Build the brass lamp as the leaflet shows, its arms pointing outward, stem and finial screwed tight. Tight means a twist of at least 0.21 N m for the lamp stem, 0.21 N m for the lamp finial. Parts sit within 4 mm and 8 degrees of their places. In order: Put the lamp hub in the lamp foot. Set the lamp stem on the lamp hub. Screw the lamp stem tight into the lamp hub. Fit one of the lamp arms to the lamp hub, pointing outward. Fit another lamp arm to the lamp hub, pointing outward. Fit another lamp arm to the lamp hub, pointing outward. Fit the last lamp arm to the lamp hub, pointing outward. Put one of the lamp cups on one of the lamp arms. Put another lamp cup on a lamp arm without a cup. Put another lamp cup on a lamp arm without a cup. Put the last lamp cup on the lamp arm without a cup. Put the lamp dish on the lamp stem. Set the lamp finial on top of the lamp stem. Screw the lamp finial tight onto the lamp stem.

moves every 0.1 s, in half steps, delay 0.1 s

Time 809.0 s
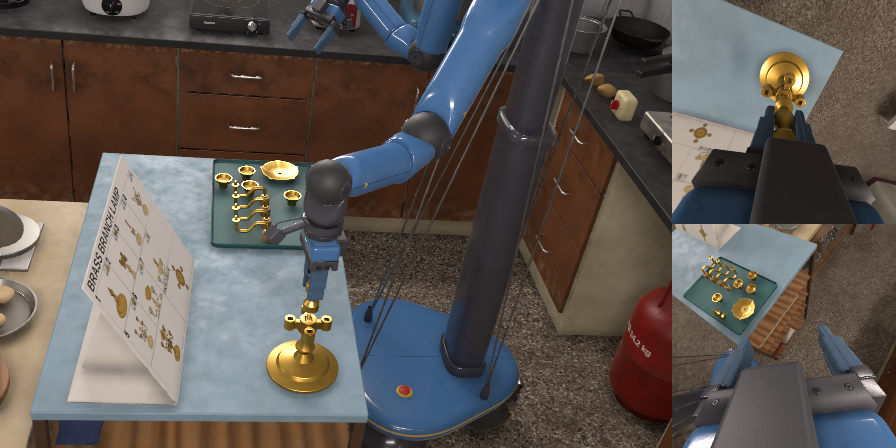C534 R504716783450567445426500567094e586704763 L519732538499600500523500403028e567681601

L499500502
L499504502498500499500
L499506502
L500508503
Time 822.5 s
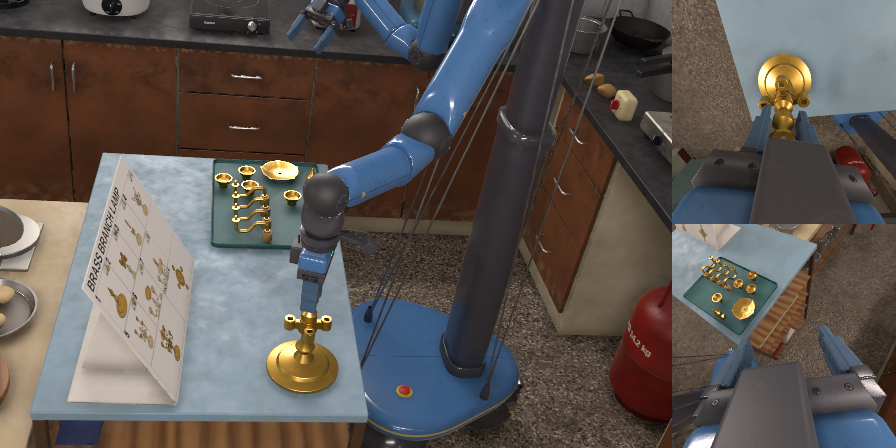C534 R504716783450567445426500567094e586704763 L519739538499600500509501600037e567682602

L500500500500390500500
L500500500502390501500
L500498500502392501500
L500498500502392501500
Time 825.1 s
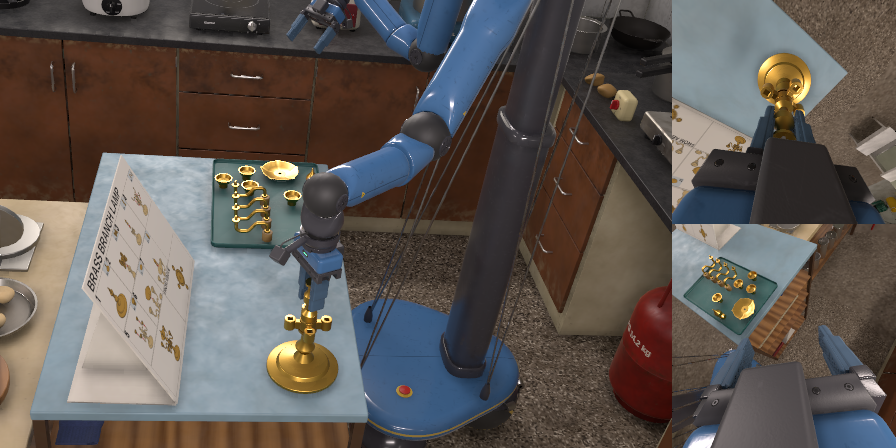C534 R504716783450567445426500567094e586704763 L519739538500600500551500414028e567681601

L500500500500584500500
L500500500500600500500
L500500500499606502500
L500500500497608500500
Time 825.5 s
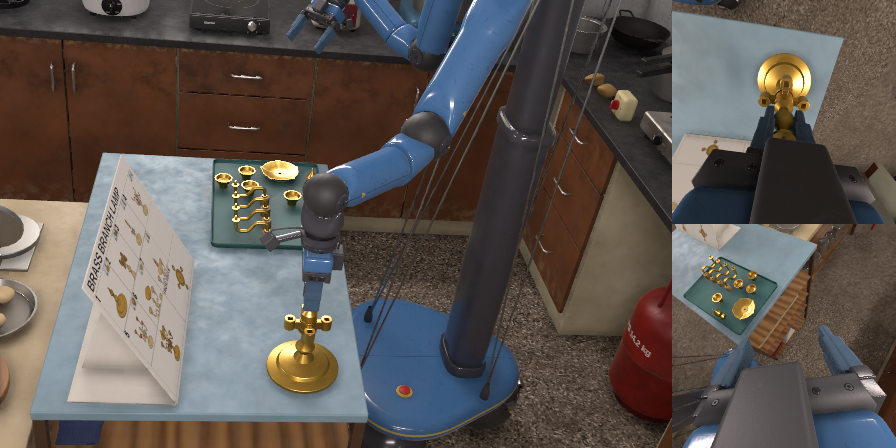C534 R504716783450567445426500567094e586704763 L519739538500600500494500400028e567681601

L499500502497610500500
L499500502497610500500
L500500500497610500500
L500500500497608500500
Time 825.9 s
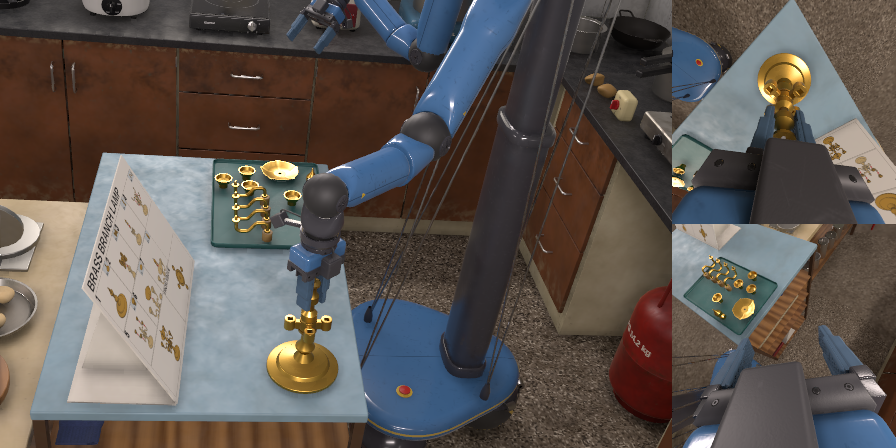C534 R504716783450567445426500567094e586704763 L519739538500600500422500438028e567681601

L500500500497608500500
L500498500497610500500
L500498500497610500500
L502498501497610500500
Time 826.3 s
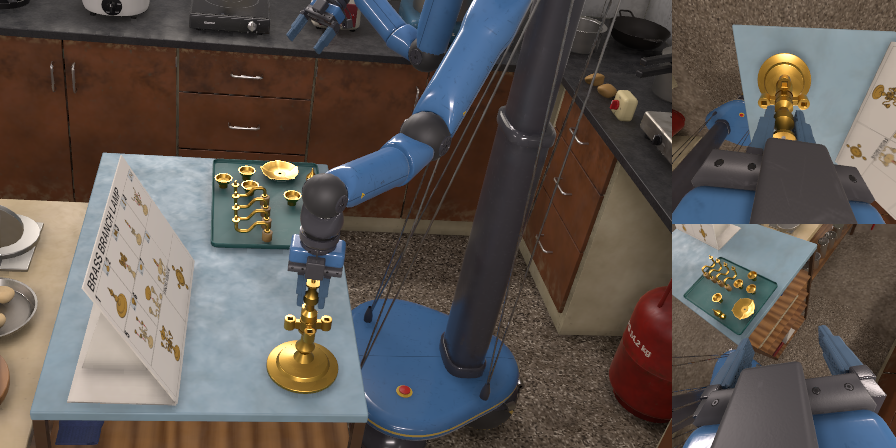C534 R504716783450567445426500567094e586704763 L519739538500600501401500516028e567681601

L502498501497610500500
L502498501497608503500
L500498500497608503500
L502498501499610502500
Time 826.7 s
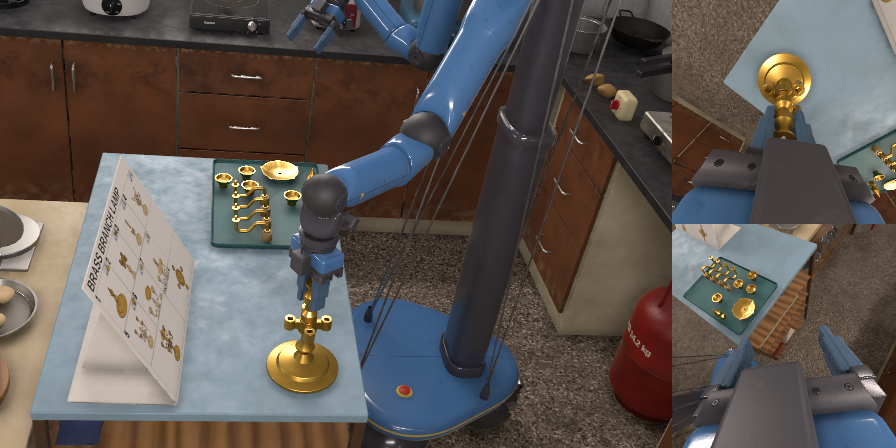C534 R503716783450567445426500567094e586704763 L519739538500600500445500584028e567681601

L502498501499610502500
L502498501499610502500
L500498500499610502500
L500498500499608502500
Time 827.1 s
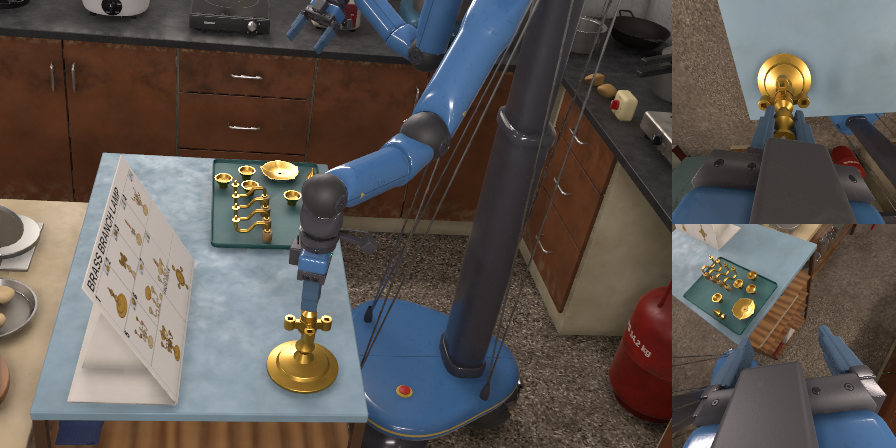C534 R503716783450567445426500567094e586704763 L518739538500600500526500597028e567681601

L500498500499608502500
L500498500499610502500
L500498500499610502500
L500498500499606502500
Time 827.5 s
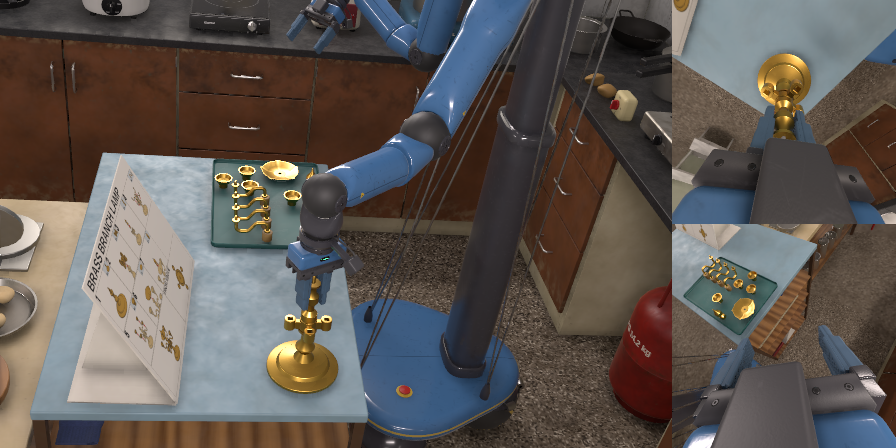C534 R504716783450567445426500567094e586704763 L519739538500600500589500545028e567681601

L500498500499590502500
L500498500499570502514
L500498500499540502509
hold
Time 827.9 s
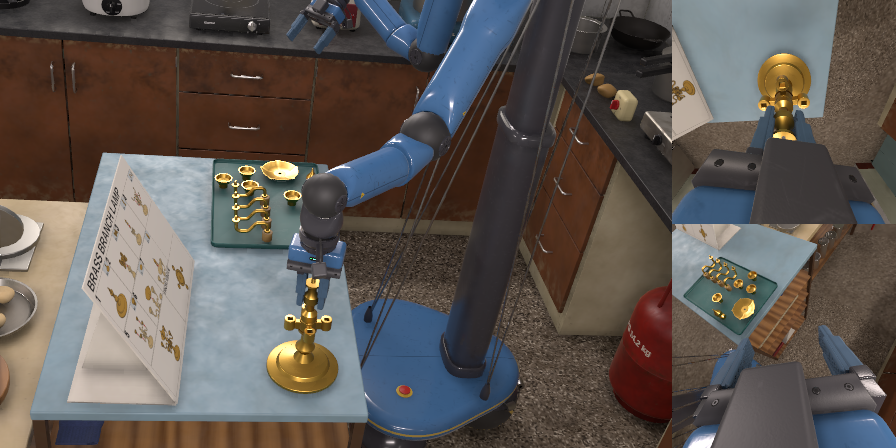C534 R504716783450567445426500567094e586704763 L519739538500600500598500479028e567681601

hold
hold
hold
L500500500500496500500
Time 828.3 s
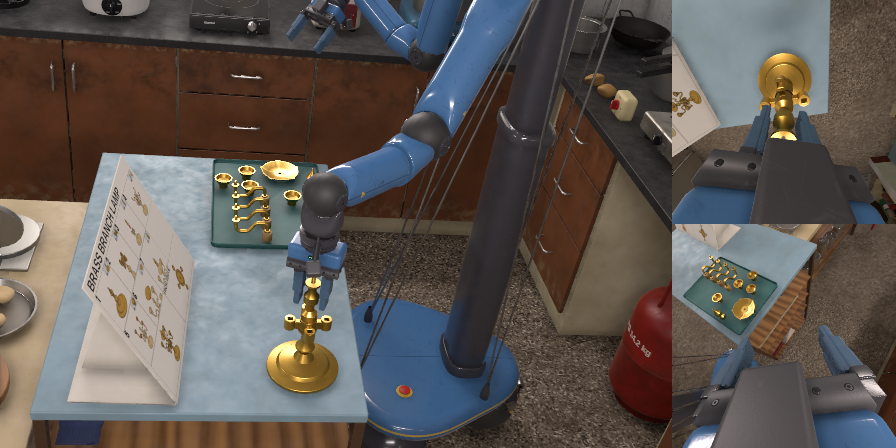C534 R504716783450567445426500567094e586704763 L519739538500600500596500473037e567681602

L500500500500474500500
L500498500500450500500
L500498500502426501500
L502500501502408501500
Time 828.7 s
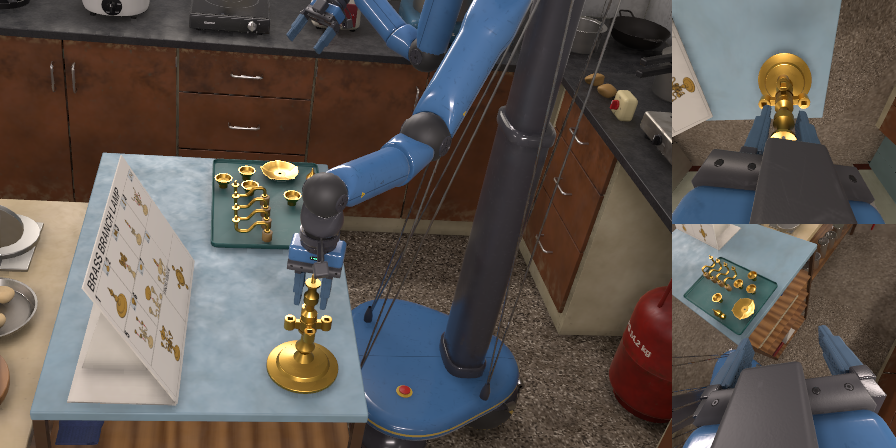C534 R504716783450567445426500567094e586704763 L518739538500600499600500493037e567681602

L502500501500400500500
L500500500500400500500
L500500500500400500500
L500498500502400501500
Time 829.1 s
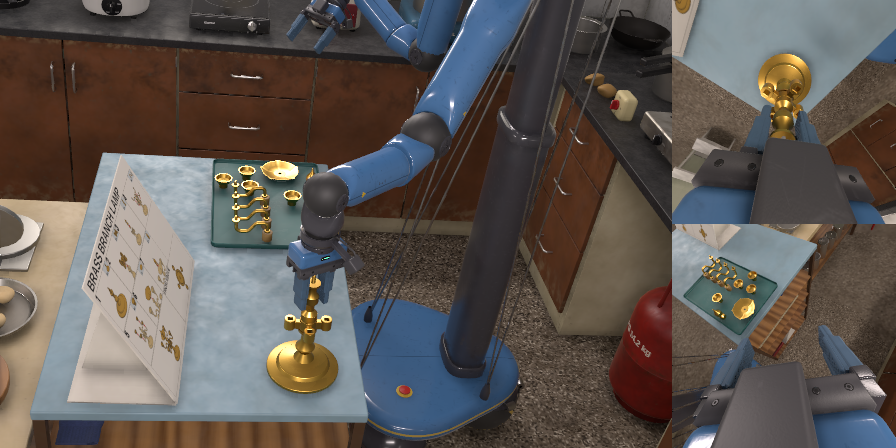C534 R504716783450567445426500567094e586704763 L519739538499600499579501561037e567682602

L500498500502400501500
L500500500500400500500
L500500500500400500500
L500500500502400501500
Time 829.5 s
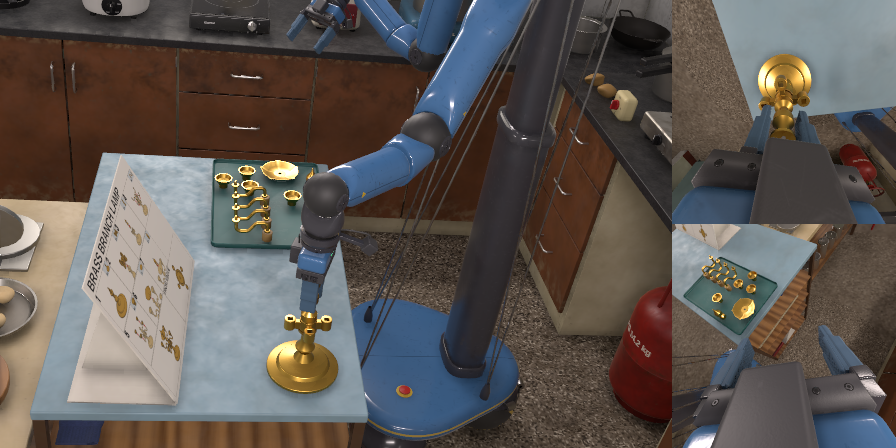C534 R504716783450567445426500567094e586704763 L519739538499600499514501599037e567682602

L500498500502400501500
L500498500500400500500
L500500500500400500500
L502500501502400501500
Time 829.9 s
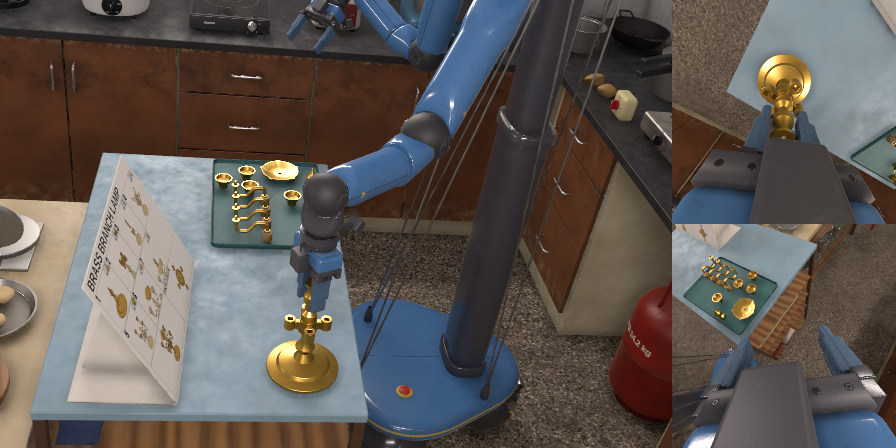C534 R504716783450567445426500567094e586704763 L518738538499600499441500581037e567682602

L502500501502400501500
L500500500502400501500
L500500500500400500500
L501498498500402500500
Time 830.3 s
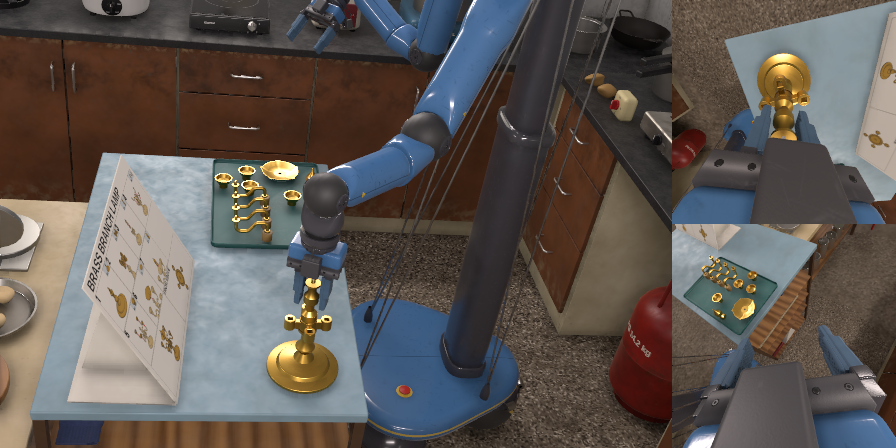C534 R504716783450567445426500567094e586704763 L519739538499600500402499517037e567682602

L500498500502418501500
L500498500502436501492
L500500500500464500500
hold
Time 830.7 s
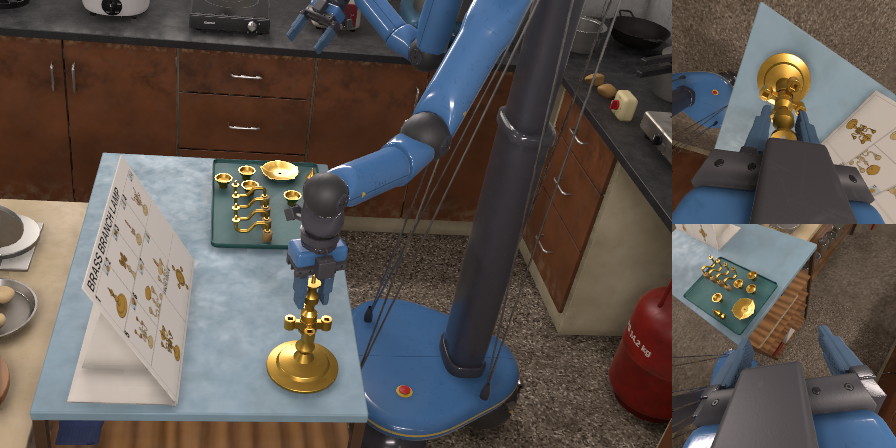C534 R504716783450567445426500567094e586704763 L519738538499600500410499456037e567682602

L500500500500500500492
hold
hold
L500500500499500502492
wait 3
L500500500499504502500
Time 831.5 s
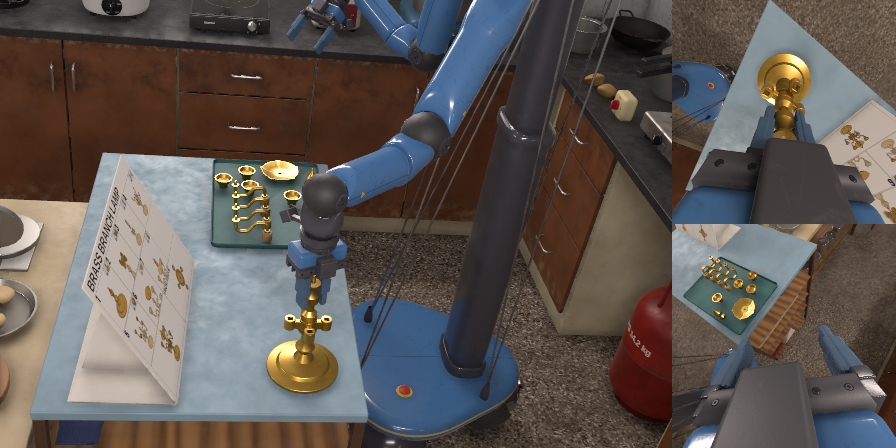C534 R504716783450567445426500567094e586704763 L519739538500600500412500452028e567681601

L500500500499526502500
L500500500499554502500
L500500500499580502500
L500500500499596502500
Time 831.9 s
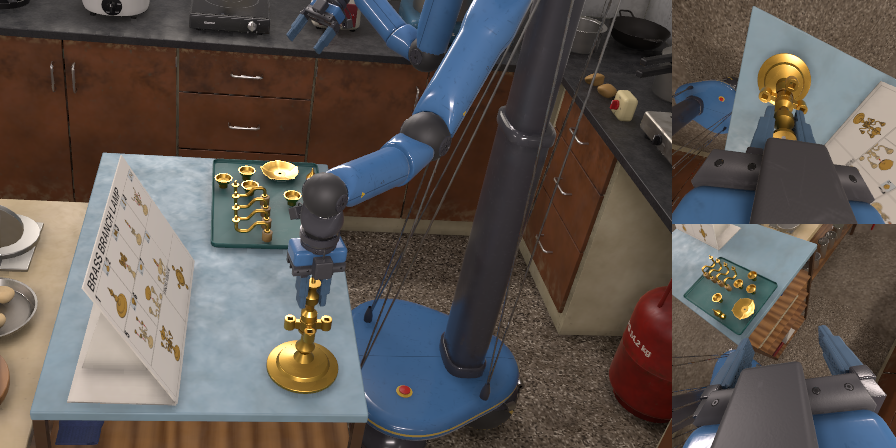C534 R504716783450567445426500567094e586704763 L519739538500600500402500479028e567681601

L500500500499602502500
L500500500499604502500
L500500500499606502500
L500500500497606500500
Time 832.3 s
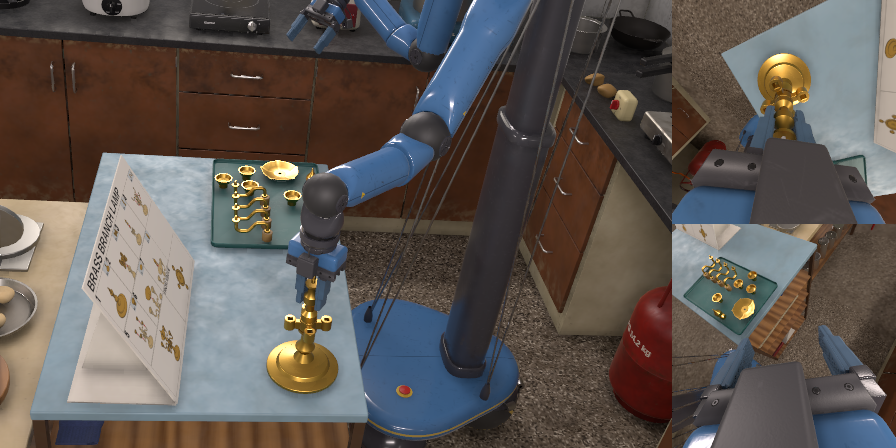C534 R504716783450567445426500567094e586704763 L519739538500600500416500554028e567681601

L500498500497606500500
L500498500499602502500
L500498500499586502500
L500498500499566502500
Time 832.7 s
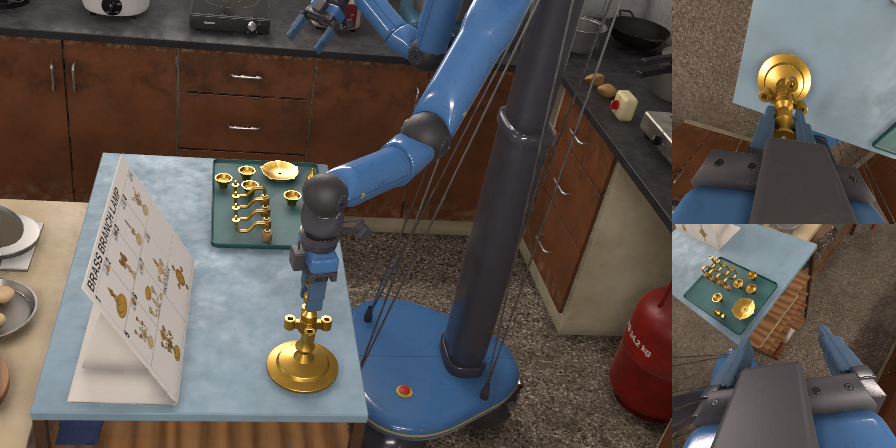C534 R504716783450567445426500567094e586704763 L519739538500600500477500597028e567681601

L500498500499538502500
hold
L500498500499502502500
hold
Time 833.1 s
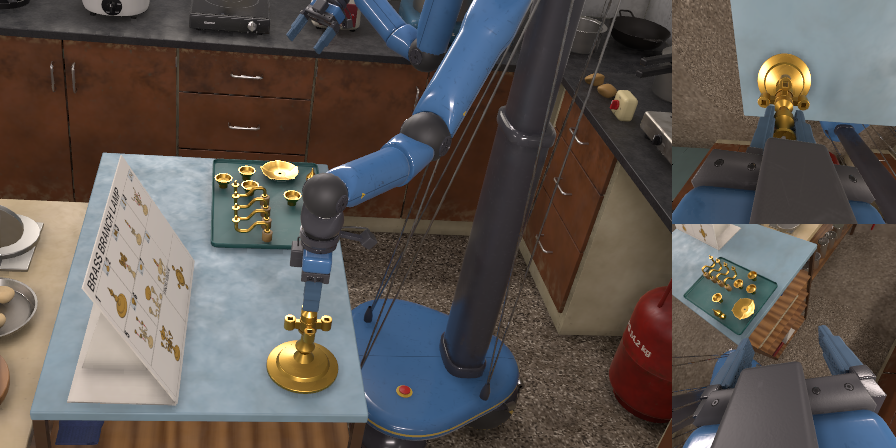C534 R504716783450567445426500567094e586704763 L519739538500600500501500600028e567681601

L500498500499504502500
L500498500499524502500
L500498500499546502500
L500498500499570502500
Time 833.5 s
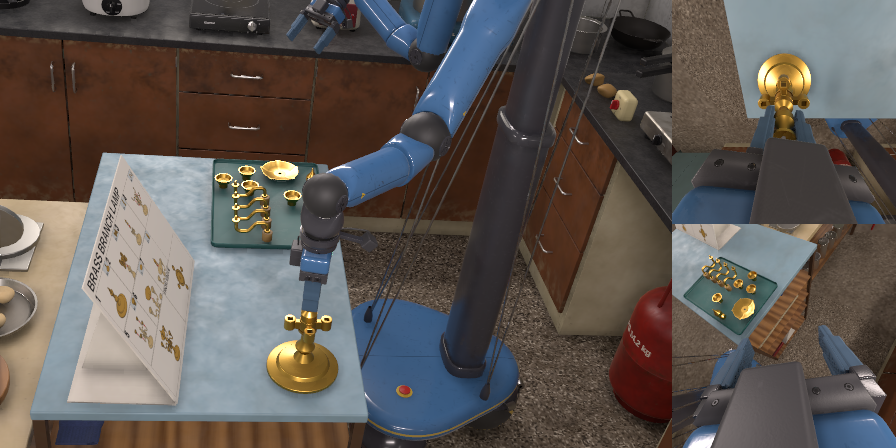C534 R504716783450567445426500567094e586704763 L519739538500600500514500599028e567681601

L500498500497586500500
L500498500497592500500
L500498500497594500500
L500498500497594500500
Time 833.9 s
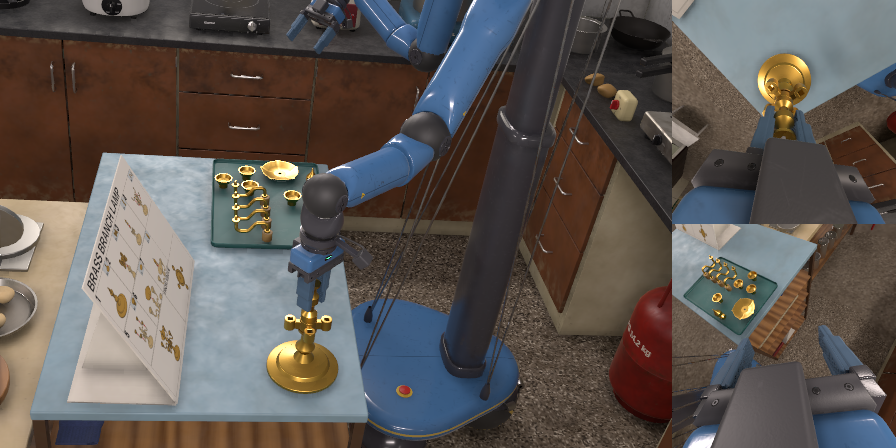C534 R504716783450567445426500567094e586704763 L519739538500600500571500571028e567681601

L499498502499590502500
L502498501500480500500
hold
hold
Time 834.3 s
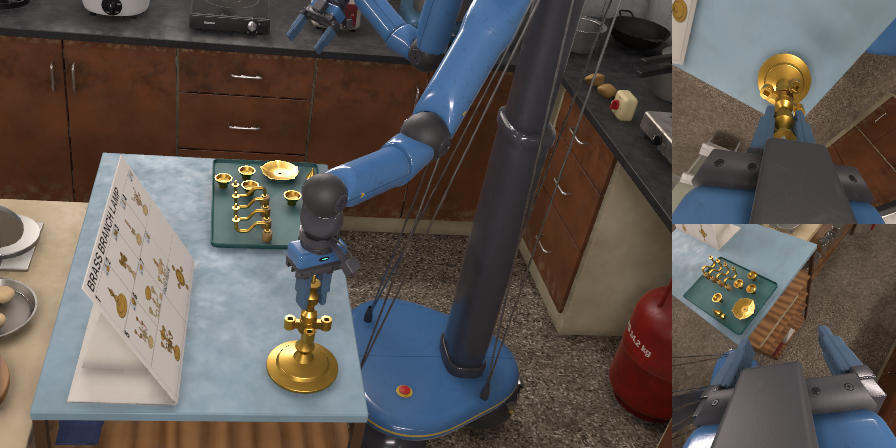C534 R504716783450567445426500567094e586704763 L518739538500600500584500554028e567681601

hold
hold
L502500501500518500500
L502500501500540500500
L502500501500552500500
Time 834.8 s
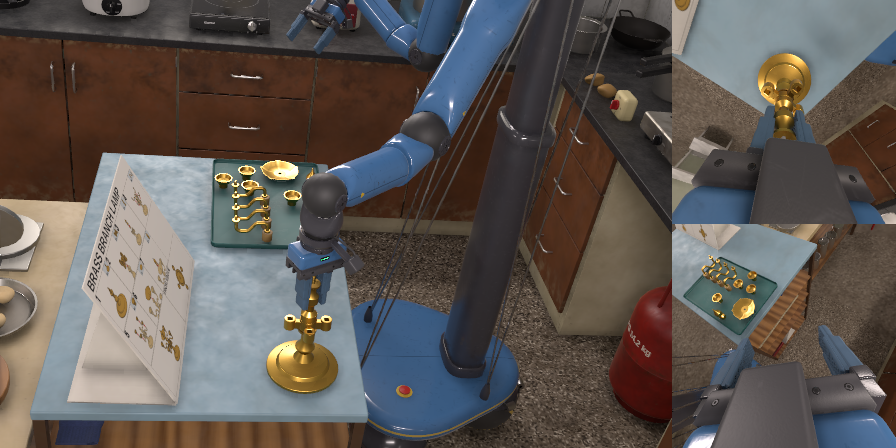C534 R504716783450567445426500567094e586704763 L519739538500600500585500552028e567681601

L502500501500550500500
L502500501500532500500
hold
hold
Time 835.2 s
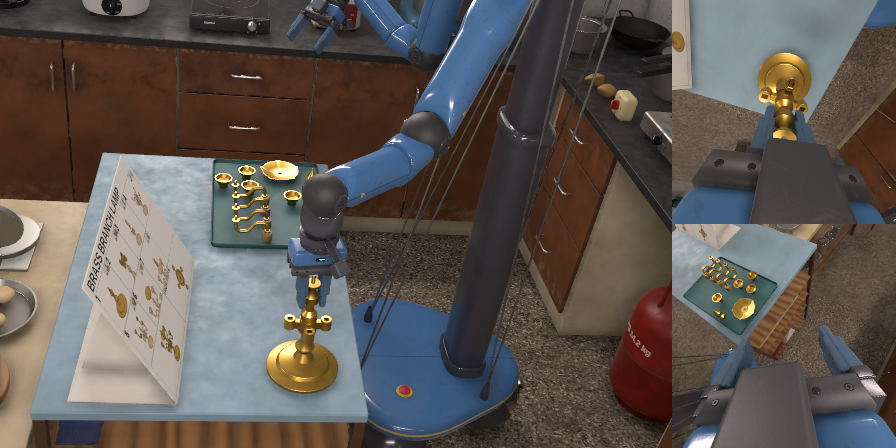C534 R504716783450567445426500567094e586704763 L519739538500600500597500525027e567681601

L502500501500504500528
hold
hold
hold
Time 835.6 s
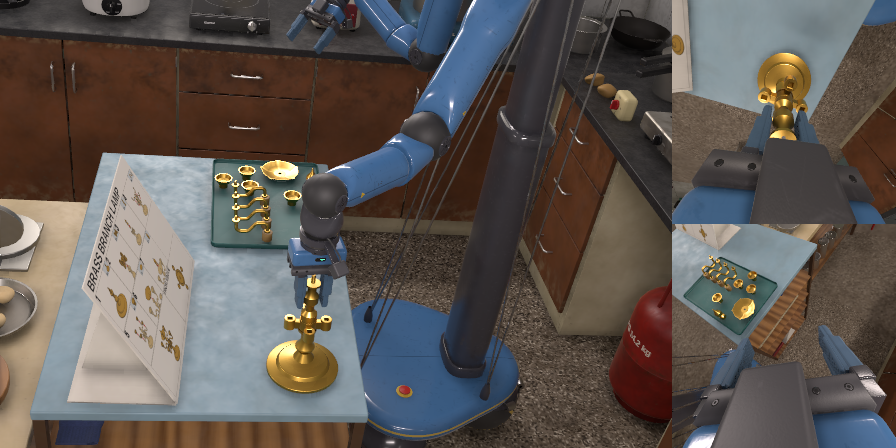C534 R504716783450567445426500567094e586704763 L519739538500600500597500523042e567681601

L500498500
hold
hold
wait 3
L498482506500498500500
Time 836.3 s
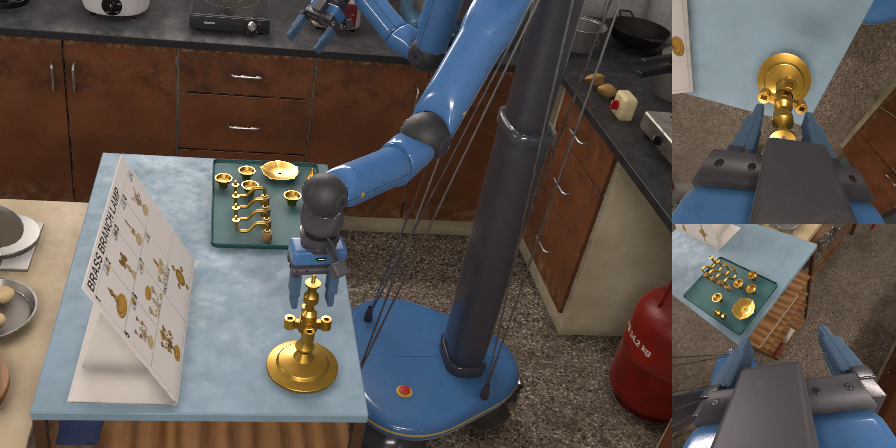C534 R504716783450567445426500567094e586704763 L519739538500600500597500522056e567681601

L494470519500492500500
L484480549500480500500
L475498581500466500500
L467514603500458500500
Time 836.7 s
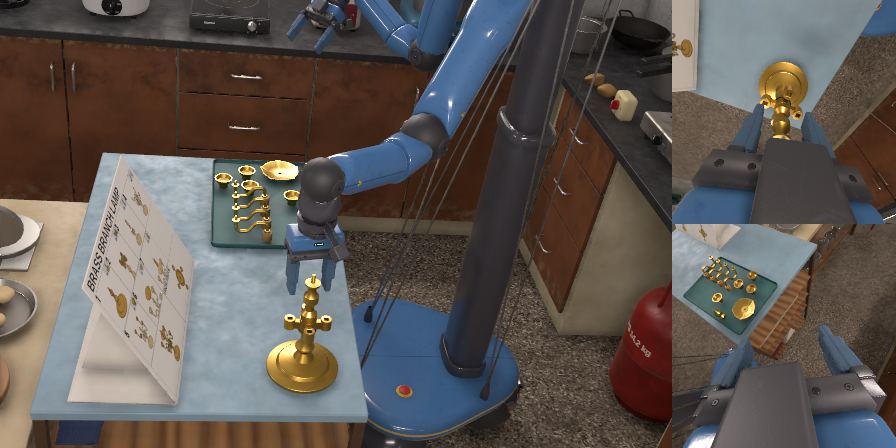C534 R504716783450567445426500567094e586704763 L516735545500600500594500533056e567684605

L466522610500456500492
L465526612502454501500
L465526612502452501500
L465526612503454500492
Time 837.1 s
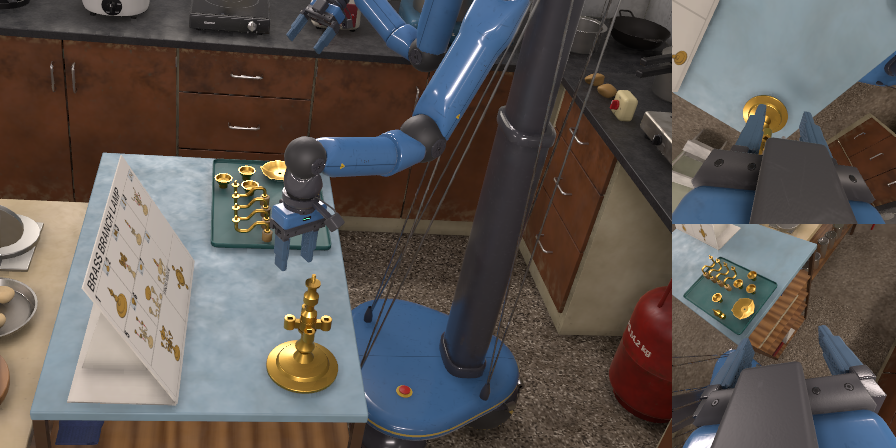C534 R504716783450567445426500567094e586704763 L508739570500600499577501563048e569692619

L465524612503454500500
L463524611500452500492
L463524611500452500500
L465524612502454501496
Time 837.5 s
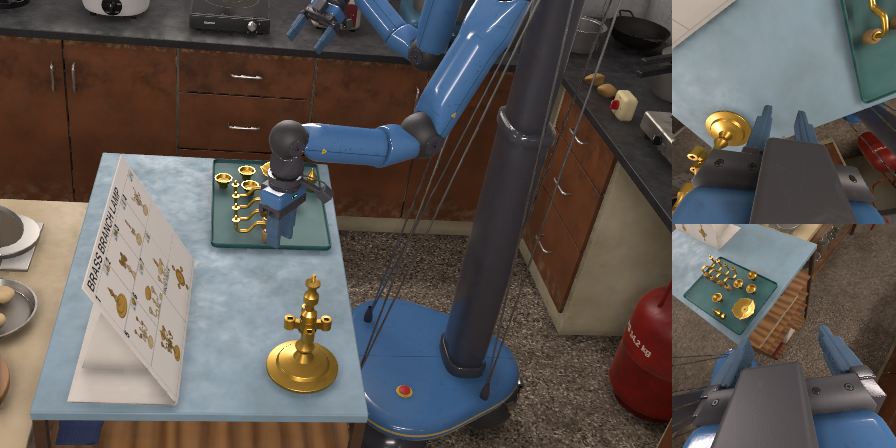C534 R504716783450567445426500567094e586704763 L500745594500600499550501587034e570696631

L465524612502454501500
L465524612502454501500
L464526609503454500500
L465528605503454500500
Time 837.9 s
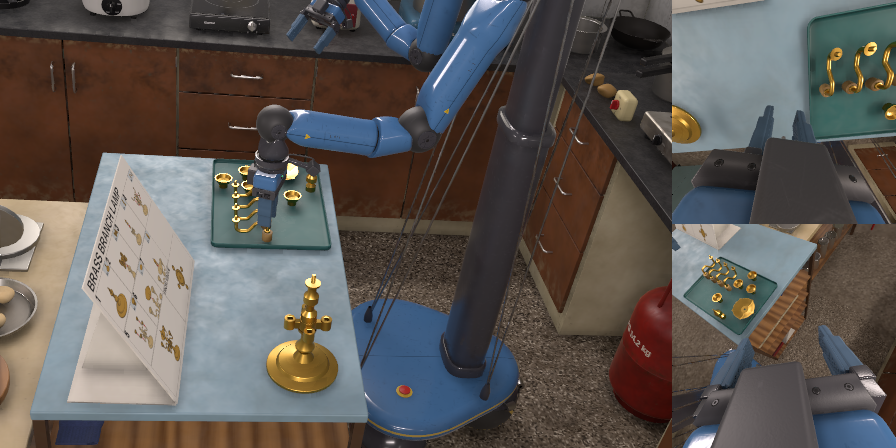C534 R504716783450567445426500567094e586704763 L493750619500600499517501599030e570697640

L468530596502458501500
L478534568502472501500
L489534538502484501500
L494522516
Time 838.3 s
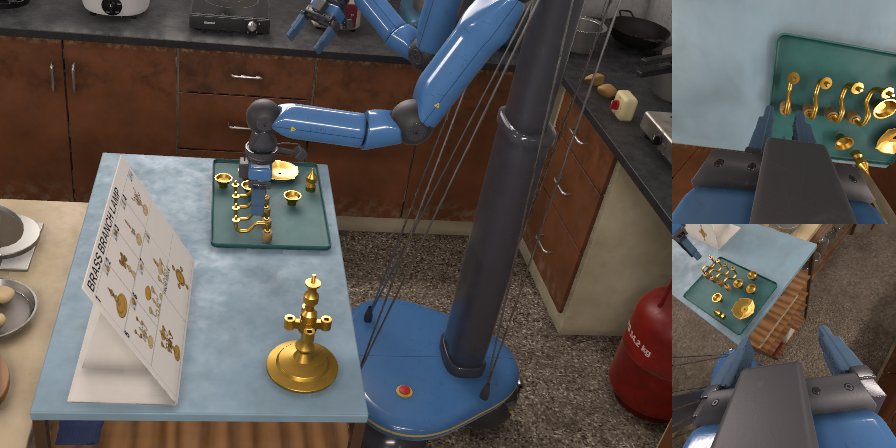C534 R504716783450567445426500567094e586704763 L487758637500600500491500600030e566696645

L497508503500498500500
hold
L501498498
hold
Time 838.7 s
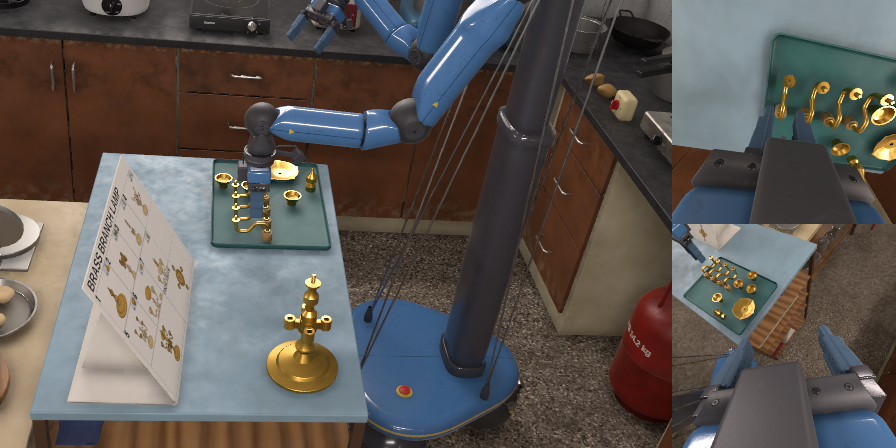C534 R504716783450567445426500567094e586704763 L486760638500600500489500599030e566696646

L500502500
L503516500
L504530498
L504540498502500501500
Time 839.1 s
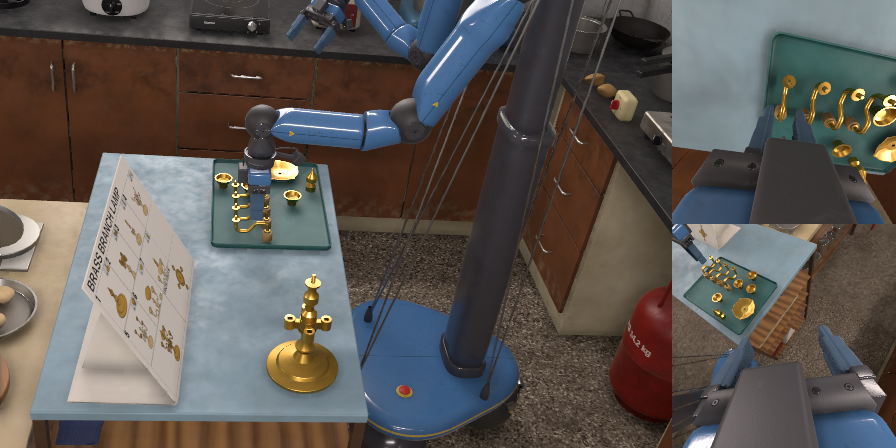C534 R504716783450567445426500567094e586704763 L487762638500600500489500599030e566696646

L503540500502500501492
L503536500
L500528500
L500516500
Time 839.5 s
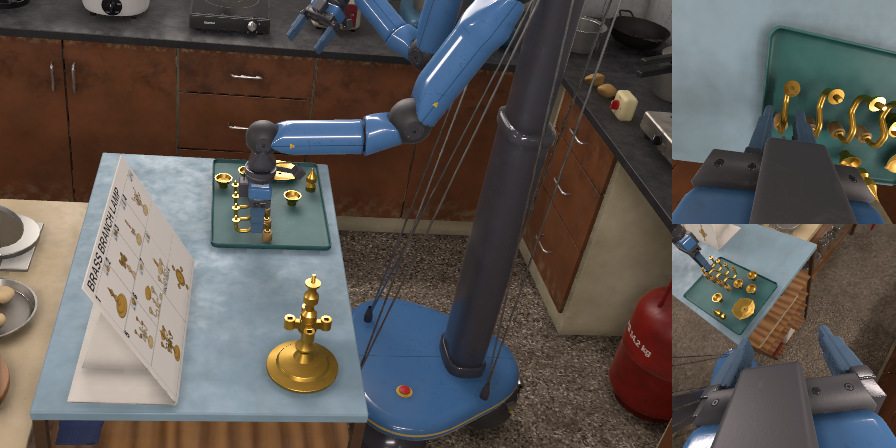C534 R504716783450567445426500567094e586704763 L487771638500600501489499599030e565696646

hold
hold
hold
L500500500
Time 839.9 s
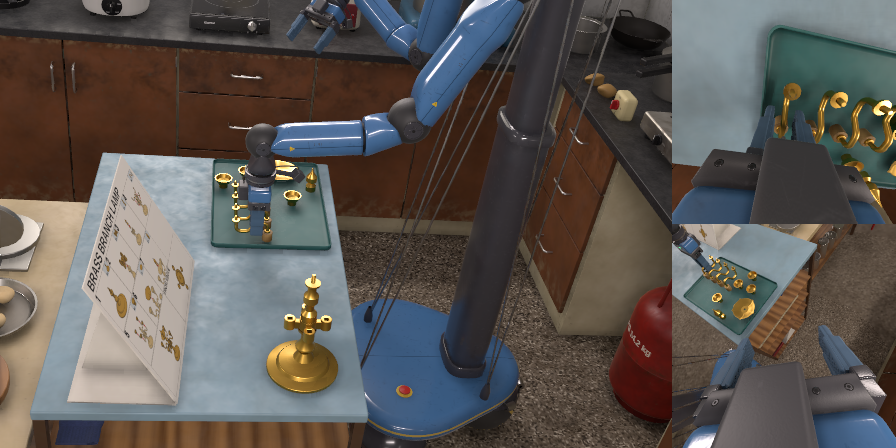C534 R504716783450567445426500567094e586704763 L487772638500600500489499599022e565696646

L500500500500500500492
hold
L500500500500500500494
hold
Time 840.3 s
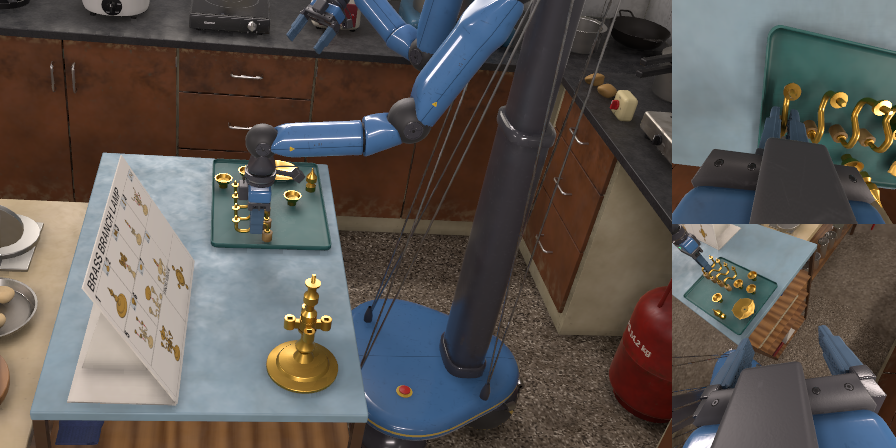C534 R504716783450567445426500567094e586704763 L487772638500600500489499599008e565696646

L500500500500500500497
L500482500
L500452500500500500497
L502422494499498502500
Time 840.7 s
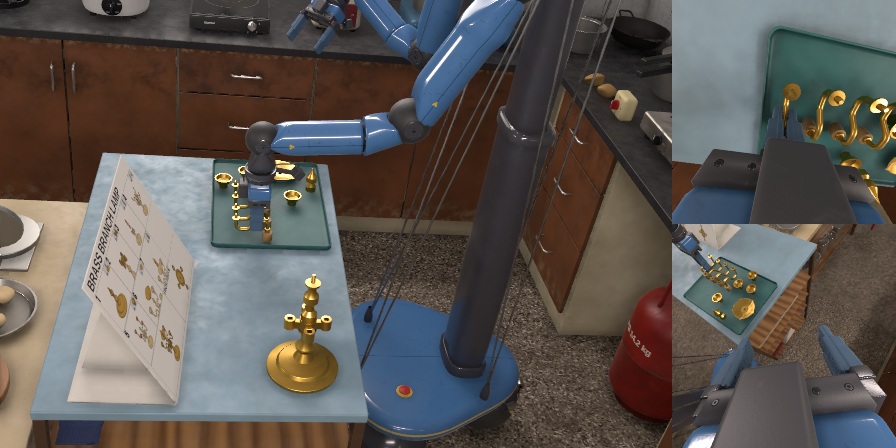C534 R504716783450567445426500567094e586704763 L487769638500600500489499599008e565696646

L507398480499492502500
L513392461500484503500
L517398438500476503500
L521414418500470503500
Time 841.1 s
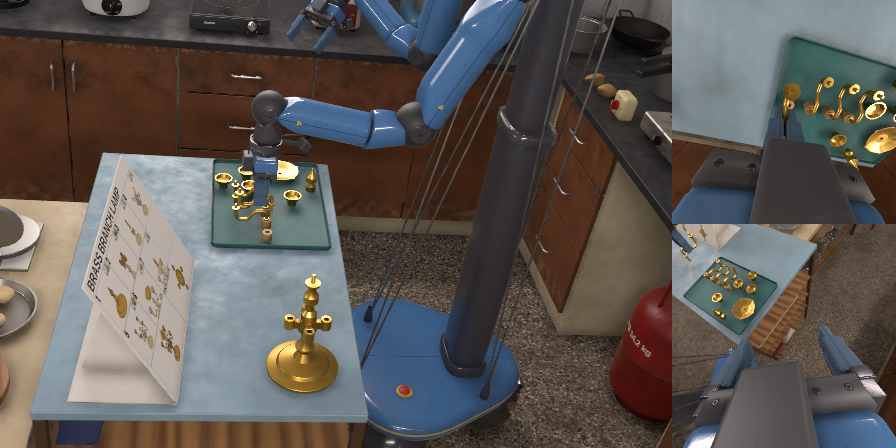C534 R504716783450567445426500567094e586704763 L489748632497600500480500598008e569697645

L524428405499464504500
L528438397498460506500
L528448390496458507500
L530454389497456510500
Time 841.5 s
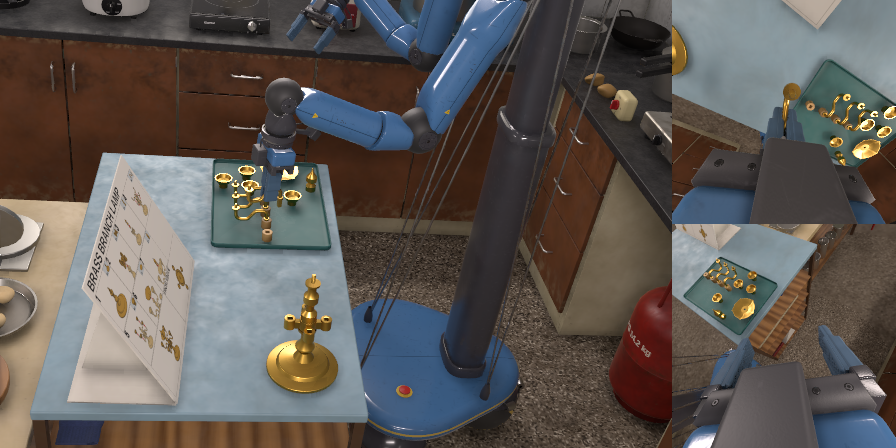C534 R503716783450567445426500567094e586704763 L494732611493600498454499589008e570697639

L531456387495456509500
L531456387496458507500
L530458386496458507500
L530458386496456507500
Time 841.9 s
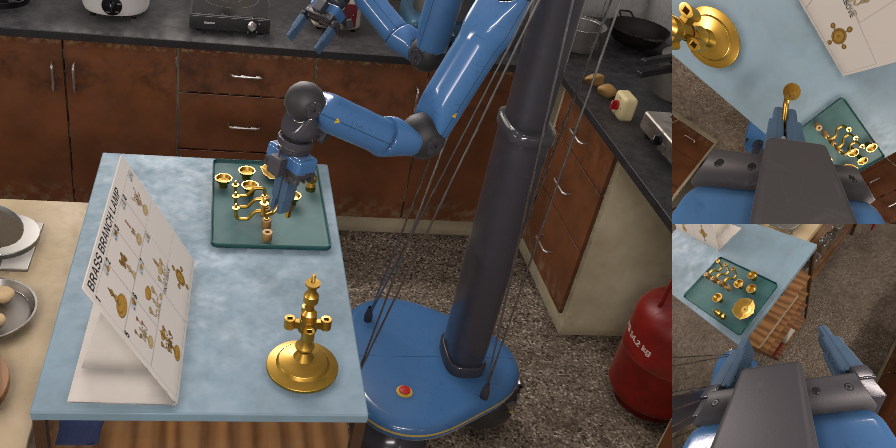C534 R504716783450567445426500567094e586704763 L501723586488599493428496569008e571696630

L531458387498456506500
L531458387496456505500
L533458388496458505500
L533460388499458504500
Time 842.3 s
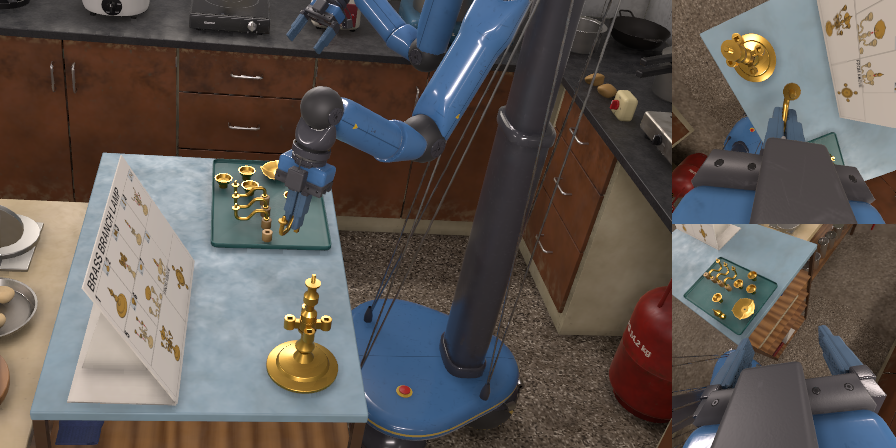C534 R504716783450567445426500567094e586704763 L508714561487598486409494542008e569691619

L534468387503456500500
L534484387505456497500
L534504390508458497500
L530534407508464497500
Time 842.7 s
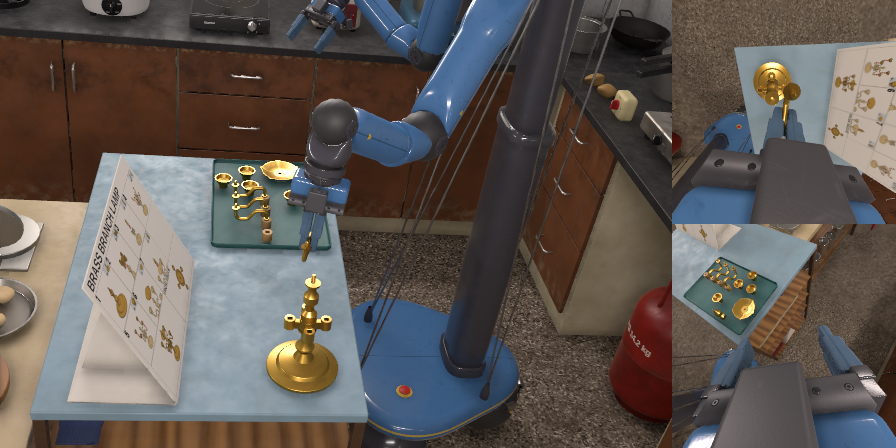C534 R504716783450567445426500567094e586704763 L515709536492599486401494509008e566682604

L523568433508474494500
L514592462508484494500
L505604488508494494500
L502598501507498495500
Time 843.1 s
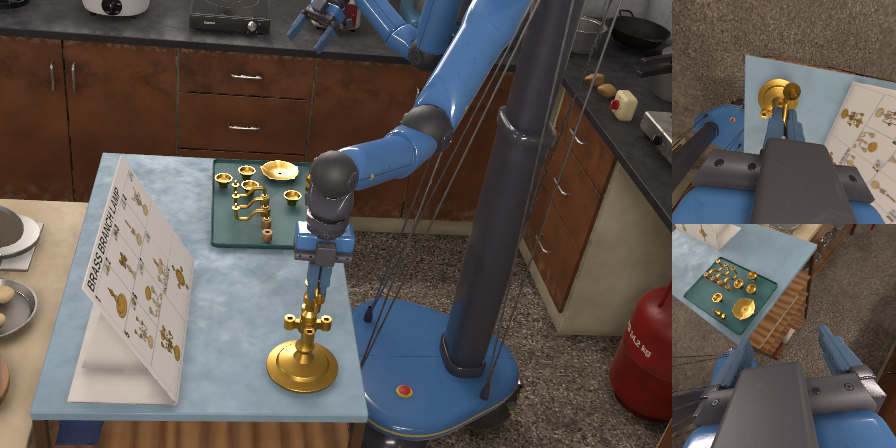C534 R504716783450567445426500567094e586704763 L520725522499600493400498491008e565674593

L499576504504500498500
L499546504
L500518503
L500504503
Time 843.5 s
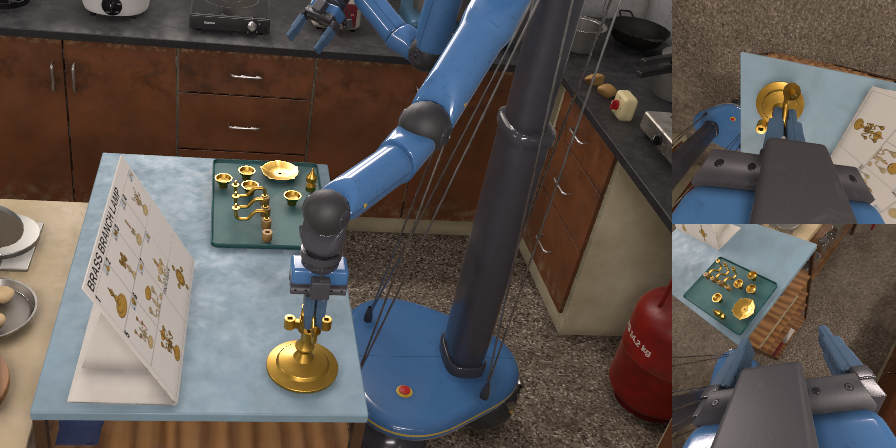C534 R503716783450567445426500567094e586704763 L520739523501600496400500491008e564671591

hold
hold
hold
hold
L498504499
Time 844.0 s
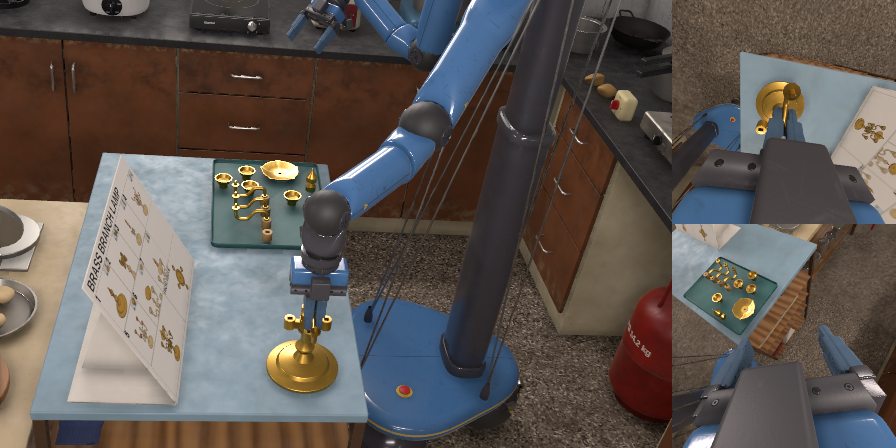C534 R504716783450567445426500567094e586704763 L520739523500600496400500491008e564671591

L500508497
L501510498
L500510500
L500510500
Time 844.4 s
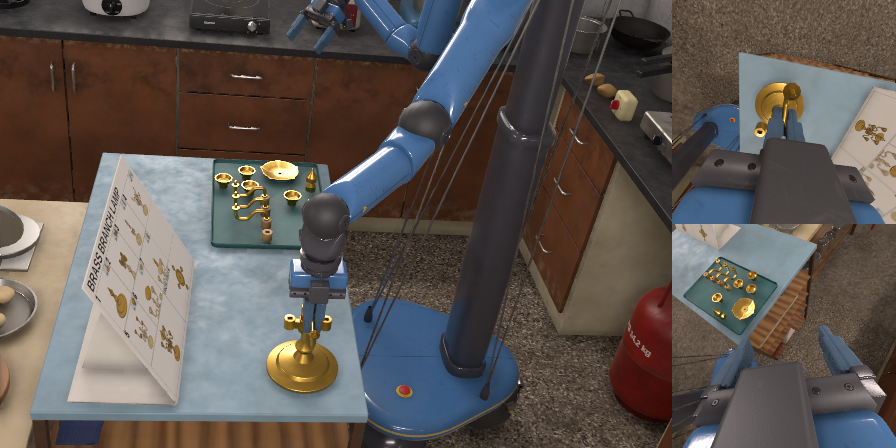C534 R504716783450567445426500567094e586704763 L520741523500600496400500491008e564670591

L500508500
L500510500
L500510500
L500510500
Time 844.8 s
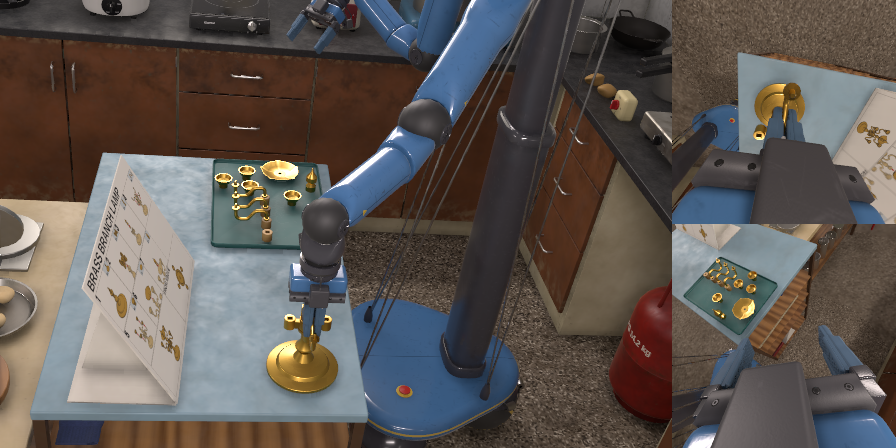C534 R504716783450567445426500567094e586704763 L520743523500600496400500491008e563669590

L500510500
L500508500
L500508500
L500510500
